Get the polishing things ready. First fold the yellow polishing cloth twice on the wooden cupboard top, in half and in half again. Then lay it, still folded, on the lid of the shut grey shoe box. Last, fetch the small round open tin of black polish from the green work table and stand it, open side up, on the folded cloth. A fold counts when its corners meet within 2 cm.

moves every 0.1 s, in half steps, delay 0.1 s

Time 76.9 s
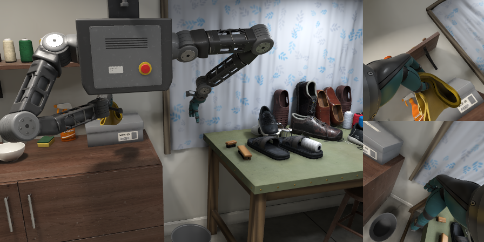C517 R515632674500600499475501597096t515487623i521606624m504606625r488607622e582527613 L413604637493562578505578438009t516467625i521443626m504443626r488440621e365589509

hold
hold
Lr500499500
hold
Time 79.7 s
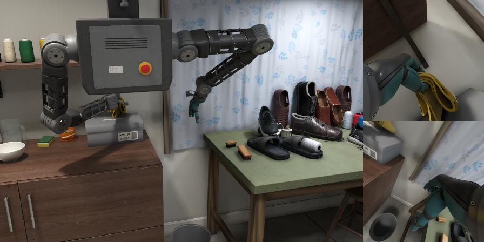C517 R515632674500600499475501597096t515487623i521606624m504606625r488607622e582527613 L405619720494561579505579439009t515467625i521443626m504443626r488438621e364607589

L472554456
L470548457
L469542455
L471536454
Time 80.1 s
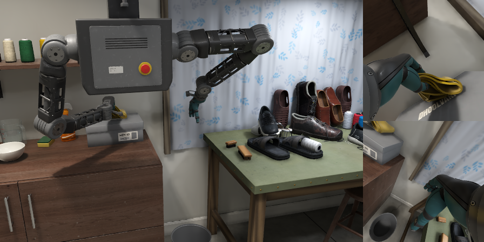C517 R515632674500600499475501597096t515487623i521606624m504606625r488607622e582527613 L399630711494561579505579439009t515467625i521443626m504443626r488438621e361610578

L471532454
L471528454
L473522458
L477516465
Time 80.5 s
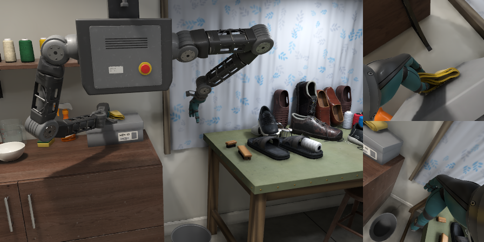C517 R515632674500600499475501597096t515487623i521606624m504606625r488607622e582527613 L393636701494561579505579439009t515467625i521443626m504443626r488438621e356609569

L485508479
L493502492
hold
hold
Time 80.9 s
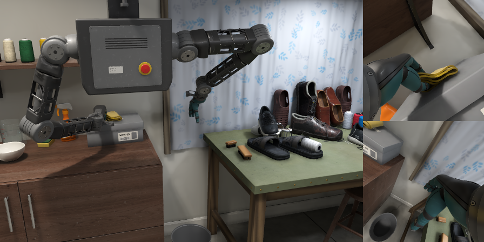C517 R515632674500600499475500597096t515487623i521606624m504606625r488607622e582527613 L390638697494561579505579439009t515467625i521443626m504443626r488438621e353608565

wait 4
L501498502
L499496503500498500500t500499499i500499500m500499500r500498500
L499494503t500506499i500491500m500491500r500492501
L499494503t500512500i500484500m500486500r500489500
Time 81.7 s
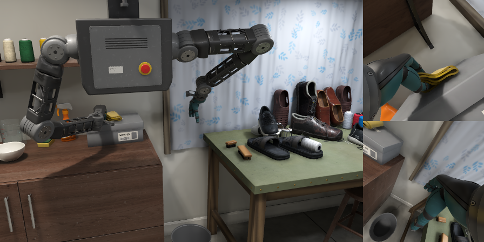C517 R515632674500600499475500597096t515487623i521606624m504606625r488607622e582527613 L390637698493561579505579439011t515468625i521442626m504442626r488437621e353608565

Lt500513500i500484500m500486500r500489500
L497496499m500490500
L494494494
L493496488t499504500
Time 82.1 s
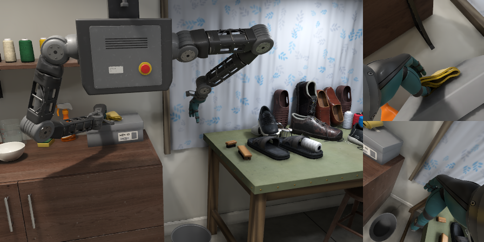C517 R515632674500600499475500597096t515487623i521606624m504606625r488607622e582527613 L390636698493561579506579439039t516479625i521425626m504426626r488424622e353608565

L489494481
L488494475
L484496468
L482494462t500500499e471484470
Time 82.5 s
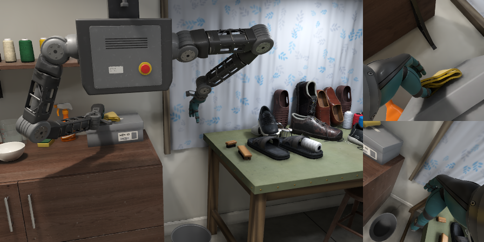C517 R515632674500600499475500597096t515487623i521606624m504606625r488607622e582527613 L387635694493562579506579439043t515483625i521425626m504425626r488424622e351607562

L477492453t500499500
L477490444498500501500
L486488432486500499500i500500499
L495486424470500496500
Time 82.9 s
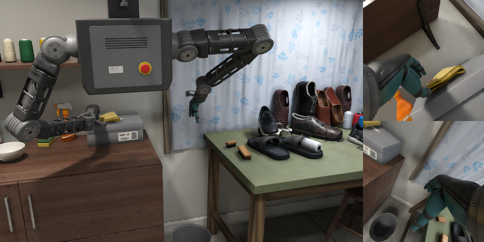C517 R515632674500600499475501597096t515487623i521606624m504606625r488607622e582527613 L383634683493563578506578437042t515482624i521425626m504425626r488424622e345603554

L501484418463500496500e447456457
L503484417461502497500
L503486417460502498500
L505488416460500498500
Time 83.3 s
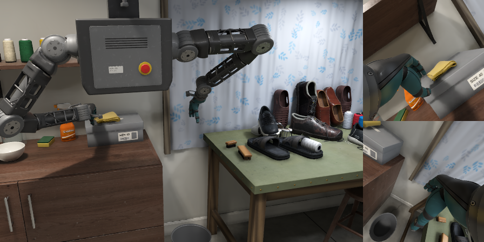C517 R515632674500600499475501597096t515487623i521606624m504606625r488607622e582527613 L382631665495581559507559420042t515482625i521425625m504425626r488424622e335595544

L503488417461500497500
L502488425463500496500
L501492453476500498500
L502498483
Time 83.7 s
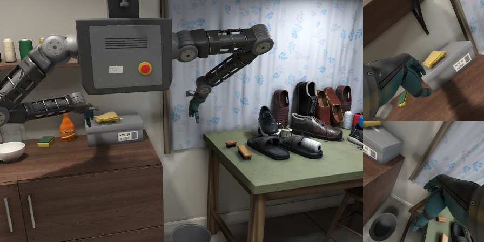C517 R515632674500600499475501597096t515487623i521606624m504606625r488607622e582527613 L383629648497593536508536407042t515482625i521425625m504425626r488424622e325584541

hold
L500500500
hold
hold
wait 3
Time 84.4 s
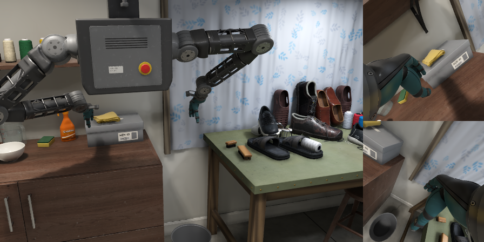C517 R515632674500600499475500597096t515487623i521606624m504606625r488607622e582527613 L383629647497594534509534406042t515482625i521425625m504425626r488424622e324583540

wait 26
B500496500
B500489500
B500482500
B500475500
B500469500
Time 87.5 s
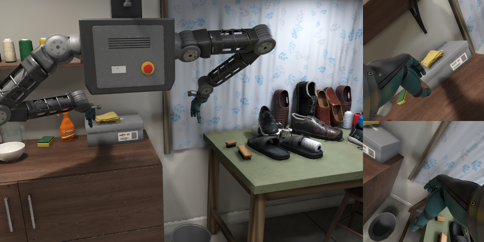C517 R519632675500600499475501597096t515487623i521606624m504606625r488607622e586527614 L387629648497594534509534406042t515482625i521425625m504425626r488424622e328583541

B500463500
B500458501
B501453501
B501448501
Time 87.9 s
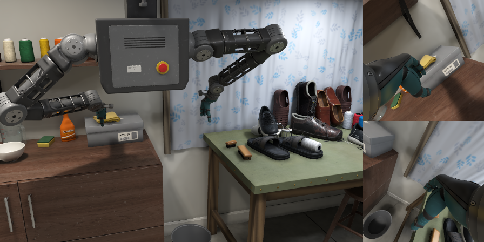C517 R533632679500600499475500597096t515487623i521606624m504606625r488607622e600527618 L401629652497594534509534406042t515482625i521425625m504425626r488424622e342583545

B500443500
B500438500
B500435500
B500432501
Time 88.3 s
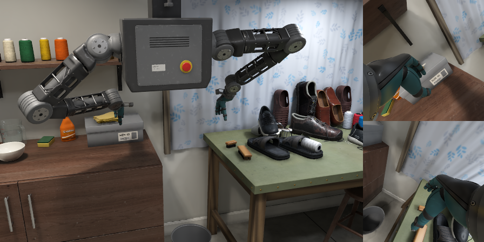C517 R555632685500600499475501597096t515487623i521606624m504606625r488607622e623527624 L424629658497594534509534406042t515482625i521425625m504425626r488424622e365583551

B500429501
B501427501
B501426501
B500425501
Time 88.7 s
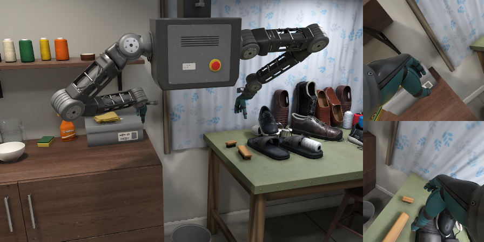C517 R584632693500600499474501597096t515487623i521606624m504606625r488607622e651527632 L452629665496594534509534406042t515482625i521425625m504425626r488424622e393583559

B499424500
B500424500
B501425501
B500427501
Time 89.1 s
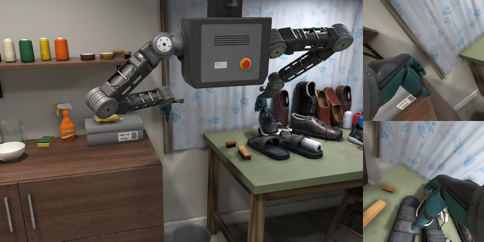C517 R615632701500600499474501597096t515487623i521606624m504606625r488607622e682527641 L483629673496594534509534406042t515482625i521425625m504425626r488424622e424583567

B499429501
B500431500
B501434501
B500437501
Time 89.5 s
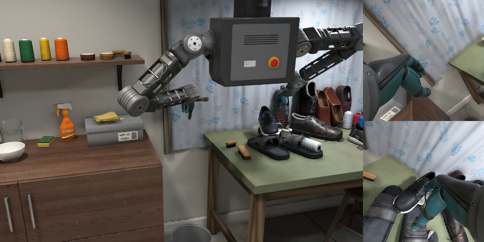C517 R644632709500600499474501597096t515487623i521606624m504606625r488607622e711527649 L512629681496594534509534407042t515482625i521425625m504425626r488424622e453583574

B499441501
B500446500
B500452500
B500457500
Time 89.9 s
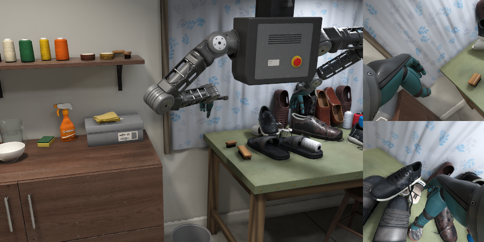C517 R668632716500600499474501596096t515487623i521606624m504606625r488607622e735527656 L536629687496594534510534407042t515482625i521425625m504425626r488424622e478583580

B500462500
B500468500
B500474501
B500480501
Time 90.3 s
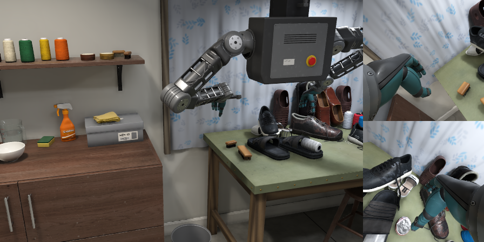C517 R684632720500600500474500596096t515487623i521606624m504606625r488607622e751527660 L552629692496594534510534407042t515482625i521425625m504425626r488424622e494583585

B500487500
B500494500
hold
hold
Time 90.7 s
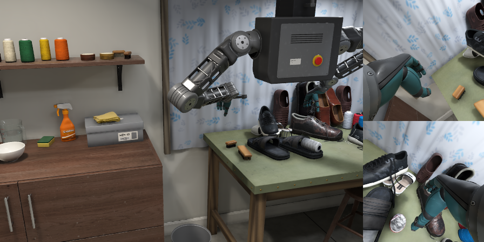C517 R689632722500600499474500596096t515487623i521606624m504606625r488607622e757527662 L558629694496594534510534407042t515482625i521425625m504425626r488424622e499583586

hold
hold
hold
hold
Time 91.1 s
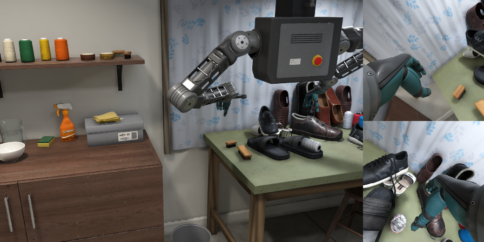C517 R689632722500600499474500596096t515487623i521606624m504606625r488607622e757527662 L557629693496594534510534407042t515482625i521425625m504425626r488424622e499583586

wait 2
R502532487500508500500
R505564476500516500500
R504584467500522500500
R504590467502524499500
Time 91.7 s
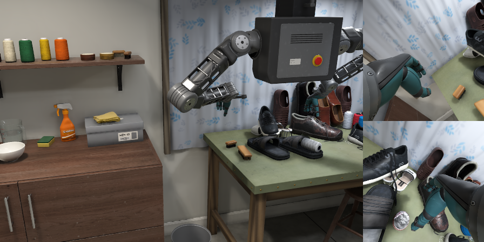C517 R689641719500600499481501598096t515487623i521606624m504606625r488607622e756531664 L557629693496594534510534407042t515482625i521425625m504425626r488424622e499583586

R504594467502522499500
R503592473500518500500
R504586484500510500500
R501574495500504500500
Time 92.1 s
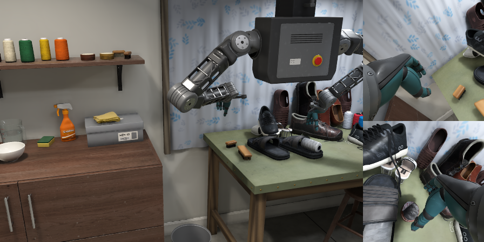C517 R690660713500600500495500600096t515487623i521606624m504606625r488607622e753544671 L557629693496594534510534407042t515482625i521425625m504425626r488424622e499583586

R501546497
hold
hold
hold
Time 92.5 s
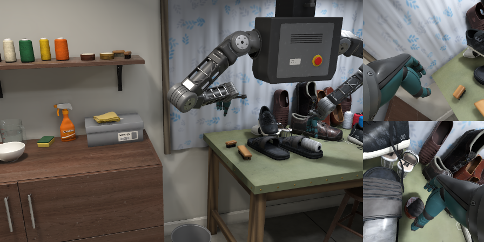C517 R690668712500600500496500600096t515487623i521606624m504606625r488607622e750552674 L557629693496594534510534407042t515482625i521425625m504425626r488424622e499583586

hold
hold
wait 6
R499518503
R498536504
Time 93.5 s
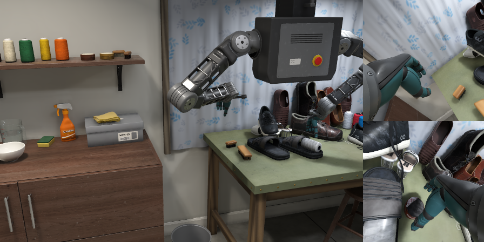C517 R690668712500600500496500600096t515487623i521606624m504606625r488607622e751552674 L557629693496594534510534407042t515482625i521425625m504425626r488424622e499583586

R495546503
R497544502502500499500
R501540502
R500536500
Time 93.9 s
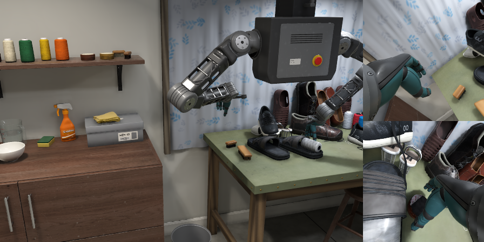C517 R690678713500600500496500600096t515487623i521606624m504606625r488607622e748558675 L557629693496594534510534407042t515482625i521425625m504425626r488424622e499583586

R500534500
R500530500e487520510
R500518500
hold
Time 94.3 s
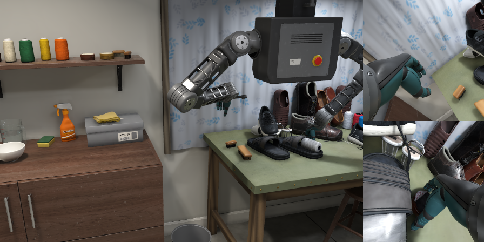C517 R690684713500600500496500600096t515487623i521606624m504606625r488607622e745563677 L557629693496594534510534407042t515482625i521425625m504425626r488424622e499583586

hold
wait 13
Rt500511501i500490501m500494500r500495500
hold
Rt500509501m500494500r500495500
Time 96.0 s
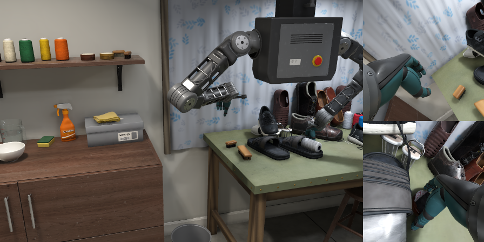C517 R690684713500600501496499600096t515490623i521603625m504605625r488605622e745564677 L557629693496594534510534407042t515482625i521425625m504425626r488424622e499583586

Rt500507500i500494500m500494500r500495500
Rt500507500i500494500m500494500r500495500
Rt500506500i500494500m500494500r500495500
Rt500507500i500494500m500494500r500495500
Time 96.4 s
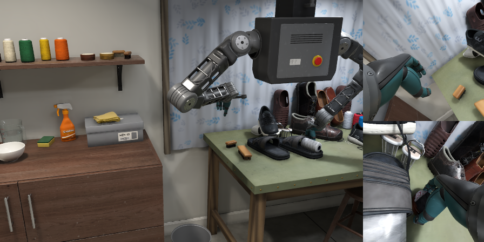C517 R690684713500600501496499600076t515503624i521592625m504596625r488598622e745564677 L557629693496594534510534407042t515482625i521425625m504425626r488424622e499583586

Rt500506500i500493500m500495500r500495500
Rt500501500i500499500m500495500r500495500
Rt500504500i500497500m500499500r500492500
Rt500513500i500493500m500498500r500492500
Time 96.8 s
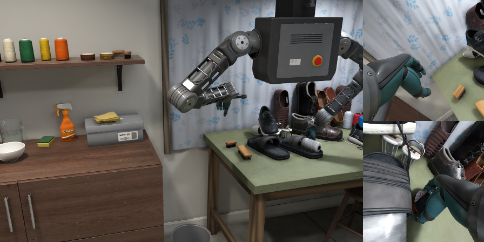C517 R690684713500600501496499600069t515505624i521588625m504591625r488592622e745564677 L557629693496594534510534407042t515482625i521425625m504425626r488424622e499583586

Rt501522499i500488500m500496500
R500488500t501525498i499486500m500494500
R500462500i499486500m500493500r500497500
R501434502i499485500m500492500
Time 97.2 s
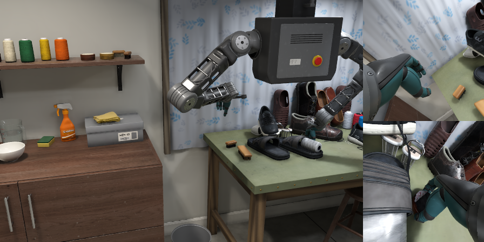C517 R690684713500600500496500600067t516508624i521588625m504591625r488586622e745563677 L557629693496594534510534407042t515482625i521425625m504425626r488424622e499583586

R501412502
R500400500r500497500
R497392502
R486392504499498498500
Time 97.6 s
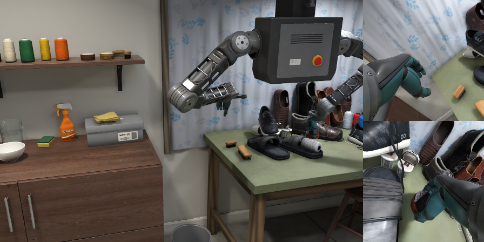C517 R690667713500600501496499600066t516507624i521587626m504590625r487585622e751551674 L557629693496594534510534407042t515482625i521425625m504425626r488424622e499583586

R468396509500494500500
R447406517498490501500
R425422523498488501500
R411438526500484500500
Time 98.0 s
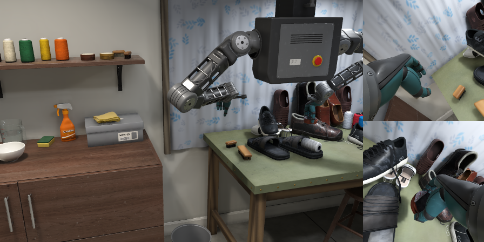C517 R684645715500600500493500600066t516507624i521587626m504590625r487585622e754540670 L557629693496594534510534407042t515482625i521425625m504425626r488424622e499583586

R401450529500482500500
R400456530500482500500e470544552
R398458531498482501500e461544560
R417466525500484500500
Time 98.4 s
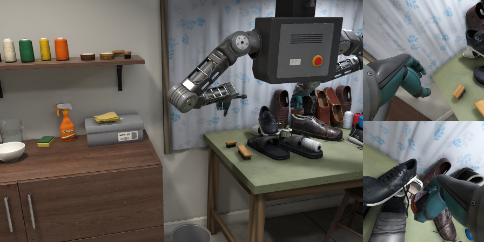C517 R664634720501600500481500598066t516507624i521587626m504590625r487585622e750547677 L557629693496594534510534407042t515482625i521425625m504425626r488424622e499583586

R456482512t499524497m501493499r501497500
hold
hold
hold
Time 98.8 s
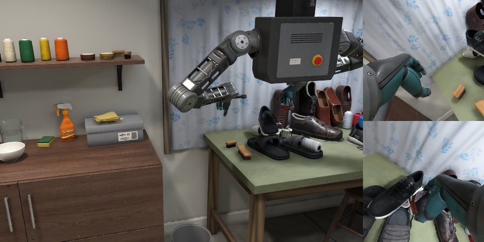C517 R653629724501600500474500596066t515507624i521587626m504590625r488585622e745552684 L557629693496594534510534407042t515482625i521425625m504425626r488424622e499583586

B500501500
B500505500
B500510500
B500516500
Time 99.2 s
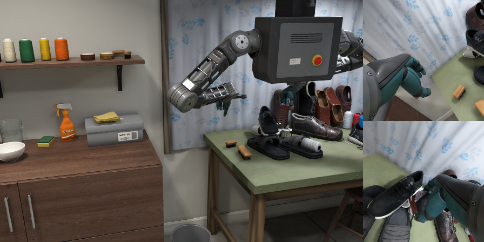C517 R653629724501600500474500596066t515507624i521587626m504590625r488585622e745551684 L557629693496594534510534407042t515482625i521425625m504425626r488424622e499583586

B500521500
B500526500
B500532500
B500537499
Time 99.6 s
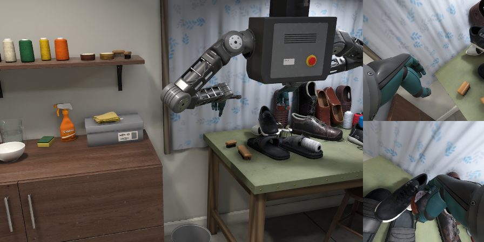C517 R645629721501600500474500596066t515507624i521587626m504590625r488585622e737551681 L549629691496594534510534407042t515482625i521425625m504425626r488424622e491583584

Rt501524497 B500542499
B500546499
B500551500
B501555500
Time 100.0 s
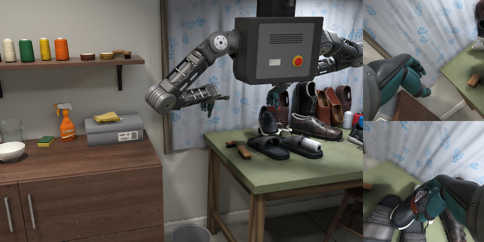C517 R629629717501600500474500597066t515507624i521587626m504590625r488585622e720551677 L532629687496594534510534407042t515482625i521425625m504425626r488424622e474583579

B501559500
B500562499
B499565499
B500568499
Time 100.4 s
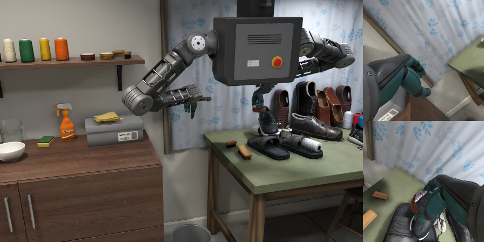C517 R605629711501600500474500597066t515508624i521587626m504590625r488585622e697551670 L509629681496594534509534407042t515482625i521425625m504425626r488424622e451583573

R498500501 B501571500
B500573500
B500574499
B500575499
